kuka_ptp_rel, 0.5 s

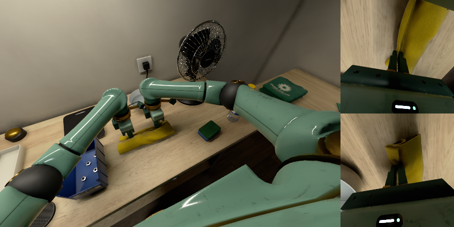R joints 67 26 -79 83 105 -108 0, 475 -129 34, -9 0 -100, -100 0 9, 7. L joints 56 0 -58 66 91 -126 7, 477 0 30, -9 0 -100, -100 -1 9, 4. Torso joints 401. Base. Head -25 50. Camera 115 -33 554, 58 -27 -77, -42 -91 0

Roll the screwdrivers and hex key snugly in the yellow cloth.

R: PTP_REL {A1 3.22, A2 -2.04, A3 0.16, A4 -4.69, A5 5.98, A6 -3.74, A7 -0.42}
R: GRIP(6.3)
L: PTP_REL {A1 3.52, A2 -1.45, A3 1.09, A4 -3.60, A5 4.82, A6 -3.51, A7 0.40}
L: GRIP(0.0)
